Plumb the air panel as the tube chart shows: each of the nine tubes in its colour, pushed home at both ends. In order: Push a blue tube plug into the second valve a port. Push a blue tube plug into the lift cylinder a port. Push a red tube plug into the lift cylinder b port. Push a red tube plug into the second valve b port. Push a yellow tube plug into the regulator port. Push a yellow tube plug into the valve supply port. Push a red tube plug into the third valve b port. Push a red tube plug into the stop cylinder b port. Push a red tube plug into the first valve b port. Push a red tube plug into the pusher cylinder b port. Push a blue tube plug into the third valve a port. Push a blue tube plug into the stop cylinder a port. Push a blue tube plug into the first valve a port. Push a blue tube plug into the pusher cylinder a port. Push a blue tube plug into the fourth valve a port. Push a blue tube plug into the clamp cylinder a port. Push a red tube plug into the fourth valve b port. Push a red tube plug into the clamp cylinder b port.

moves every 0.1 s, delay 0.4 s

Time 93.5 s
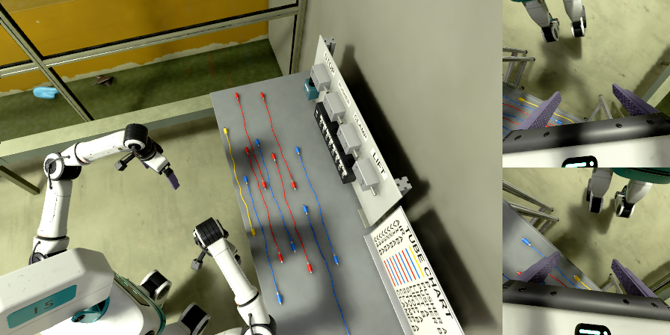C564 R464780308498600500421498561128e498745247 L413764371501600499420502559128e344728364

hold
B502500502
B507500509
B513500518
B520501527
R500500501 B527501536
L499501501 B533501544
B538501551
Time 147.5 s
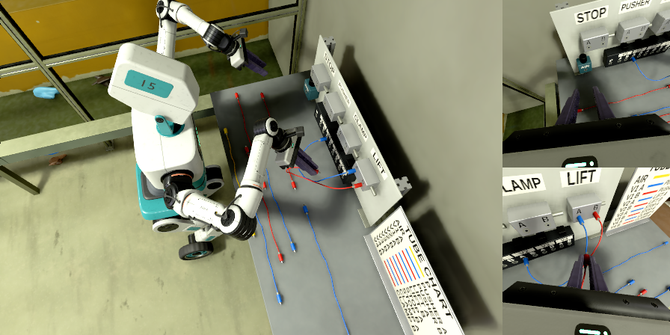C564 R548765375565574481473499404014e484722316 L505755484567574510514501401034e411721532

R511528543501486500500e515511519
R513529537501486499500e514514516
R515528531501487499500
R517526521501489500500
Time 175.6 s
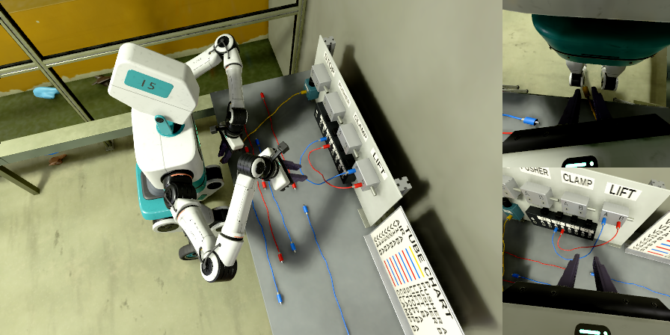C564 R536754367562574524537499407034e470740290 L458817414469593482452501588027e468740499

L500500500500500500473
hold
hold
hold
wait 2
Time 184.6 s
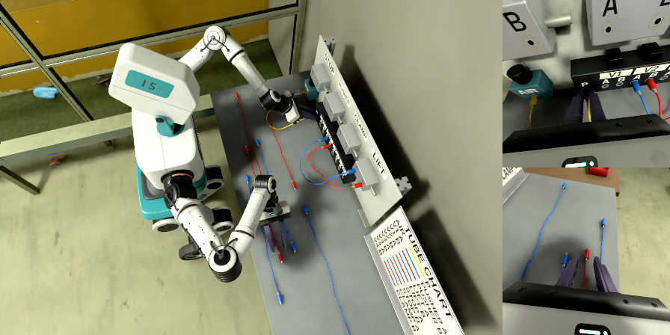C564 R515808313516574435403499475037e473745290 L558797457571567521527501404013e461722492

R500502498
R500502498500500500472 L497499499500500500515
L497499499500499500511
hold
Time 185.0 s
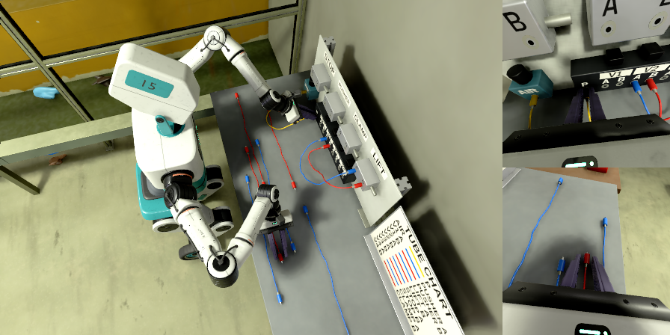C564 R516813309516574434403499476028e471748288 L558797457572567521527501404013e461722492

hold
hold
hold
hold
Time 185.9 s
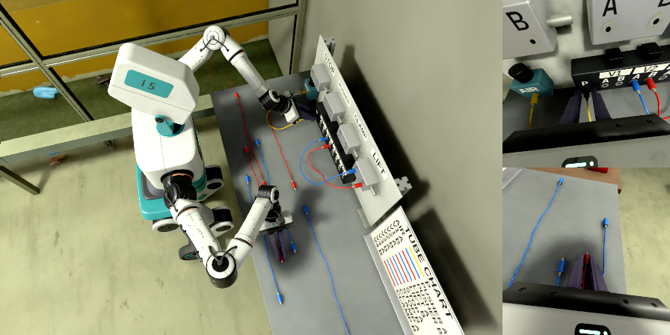C564 R516813309516574434403499475014e471748288 L557796457572567521528501404024e461721492

R507462514500486500500e494490499 L468471500499502502500
R508473516499488500500 L473477503500502502500
R505486511499493500500 L485488504
R502496504500497500500 L495496502500500501504
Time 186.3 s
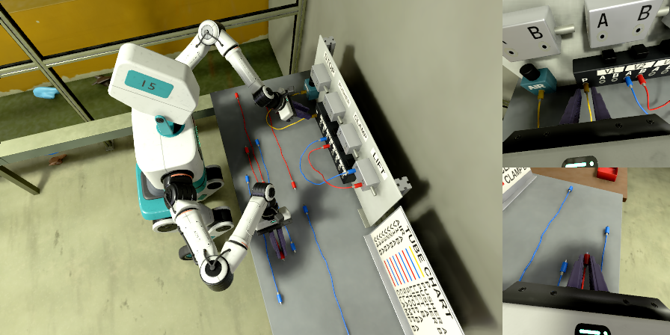C564 R517802310525574437407499463014e467748286 L549789455571568519525501403024e457717494

L500500500500500501497
hold
hold
L500500500
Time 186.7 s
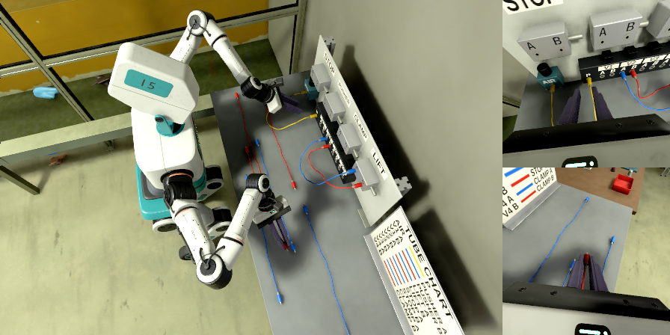C564 R519792315533574441413499450014e466744286 L539781456571569518523501403028e448711500

hold
hold
hold
R503494508500497500500 L492493503500501500500
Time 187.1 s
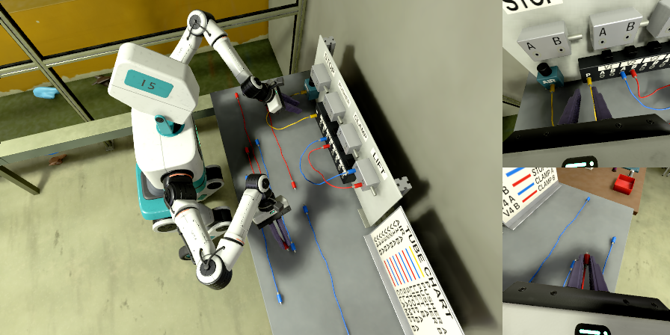C564 R519792315534574441414499450014e466744286 L539781456570569518523501403025e447711500

R508488517500492500500 L483486508499502501500
R513484529500488500500 L475480517499502501505
R517483539500485500500 L470477523500503502504e465495529
R520484544500483500500e514474521 L467476528500503503500e460499532
R521486546500483499500e514476522 L467477531500503503500e460505534
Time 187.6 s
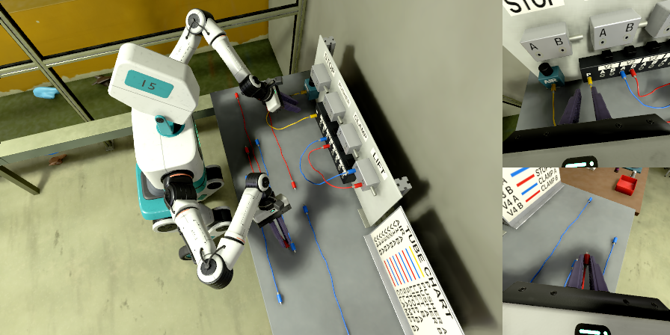C564 R521790318537574443417499445014e467742287 L536778457570569516522501402025e444710503

R522488547501484499500e515480523 L468478531500503502500e465515537
R522489548501484500500e515483523 L469479530500503502504e469522536
R521489548501483500500e513486523 L471480530500503503500
R521488546500483500500 L474481527500503503500e475520523
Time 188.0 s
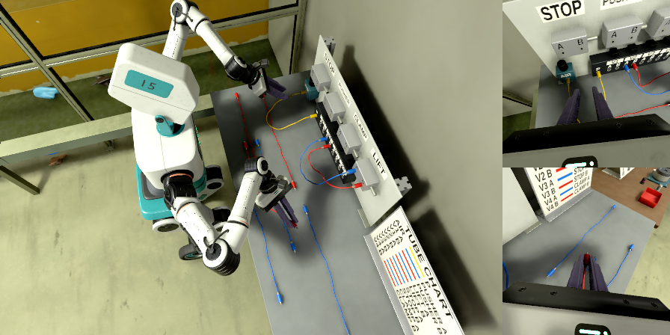C564 R529783337549573453432499427014e474731297 L522767469569571513517501401029e427710517

R521488546500483500500 L481485519500502502500e483516516
R521487547501484499500 L488492512
R521488546501484499500 L495496506
R521489546501483500500
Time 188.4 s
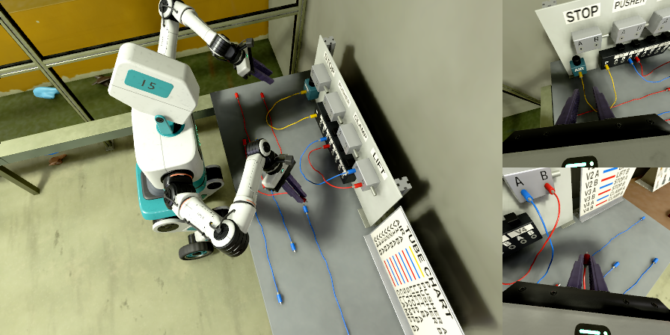C564 R538778358559574467452499412014e480724308 L508758481568573509512501401033e413719530

R521492544500483500500
R521497541500484499500 L500501500
R522508532501484499500e509505509
R521517522501485499500
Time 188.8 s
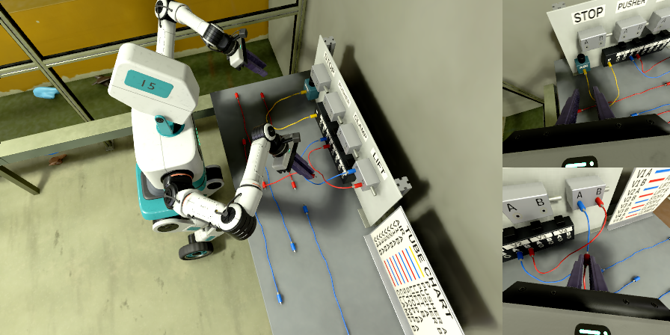C564 R546773376565574481472499404014e484721316 L505756484567574508511501401033e410722533

R518523513501487499500
R516527506501490500500
R514528503500491500500
R513528503500491500500
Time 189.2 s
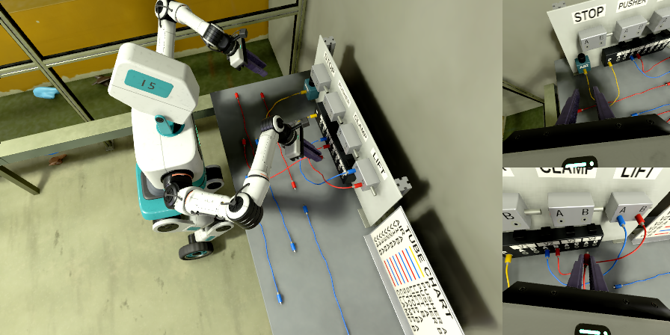C564 R557775394568574499499499400014e490723324 L505756484567574508511501401033e410721533

R513527503500491500500
R512524503500492500500
R508518502500494500500
R505511501501496499500
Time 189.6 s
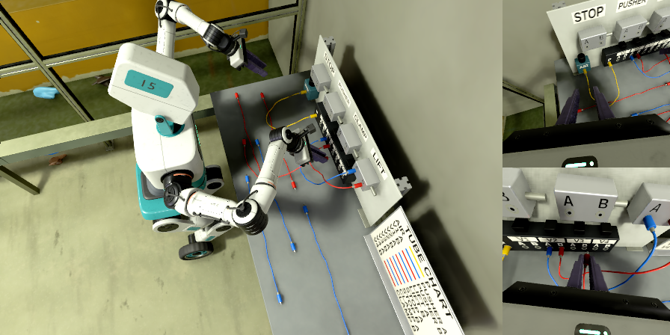C564 R563787397567574509514499401014e493731321 L505756484567574508511501401033e410721533

R502505501
R500501500500500500500
hold
hold
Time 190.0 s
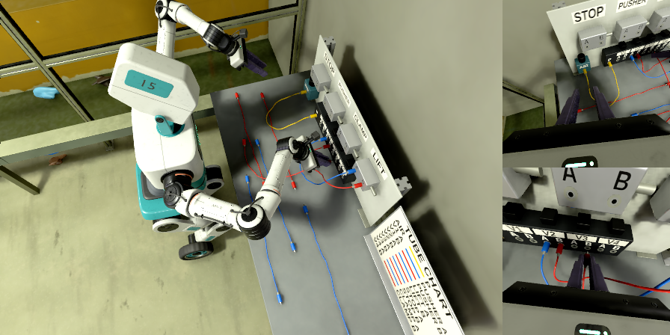C564 R568796398566574515524499403014e495736319 L505756484567574508511501401033e410721533

hold
R505500501
R509500501
R511500502e502498506
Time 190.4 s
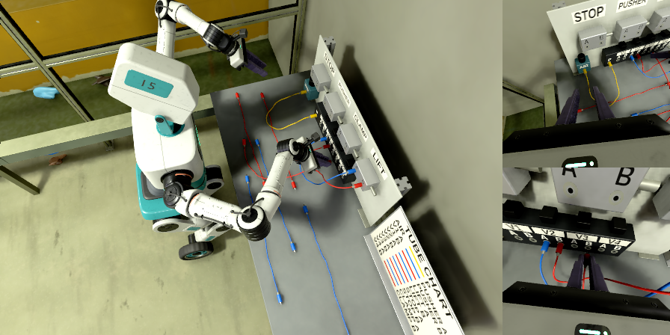C564 R568796398566574516524499403014e495736319 L505756484567574508511501401033e410721533

R511500503
R511500503
R513500502
hold
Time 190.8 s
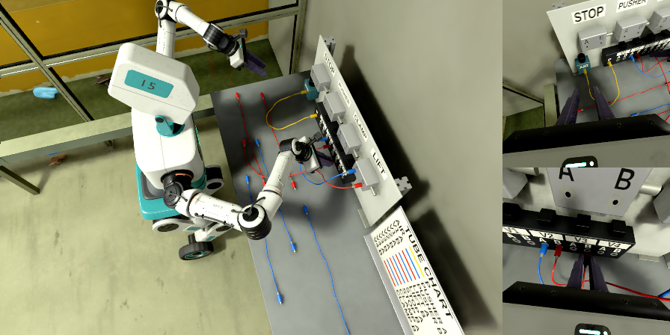C564 R570796398566574515523499403014e495737320 L505756484567574508511501401033e410721533

hold
R503499500
R499499499
R498499499
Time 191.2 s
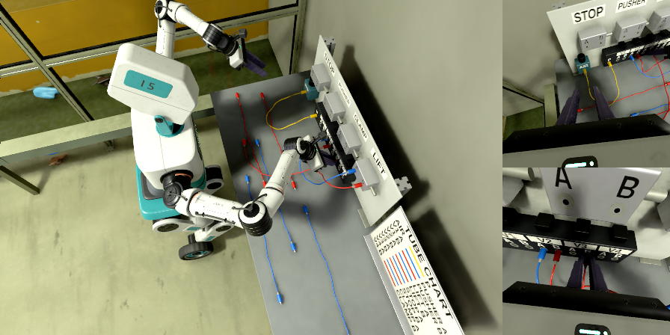C564 R573796399565575515524499403014e496736323 L505756484567574508511501401033e410721532

hold
hold
R498499499500500500514
R498499499500500500512
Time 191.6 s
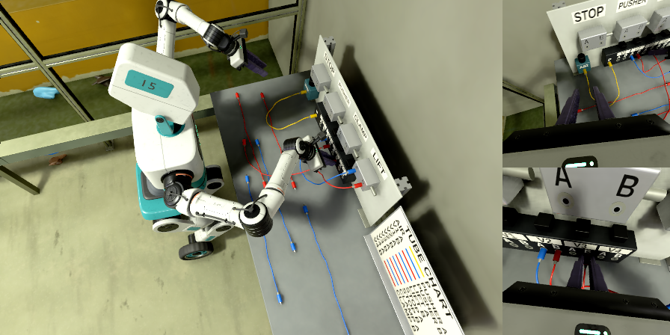C564 R573796399566574516524499403013e496736322 L505756484567574508511501401033e410721533

hold
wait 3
R497497500500499500500 L499500506
R491490499500496500500 L496500515e497516511
R482479497500492500500 L494500526500501500500
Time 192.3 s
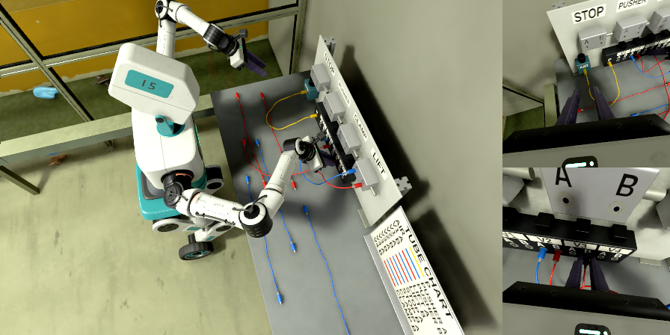C564 R572796399566574516524499403025e496736322 L505756484567574508511501401033e410721533

R472469495500488501500 L493500536
R465464494499485501500 L492499537
R462463495500484500500 L493500531
R461469498500483500500e477498475 L496501520
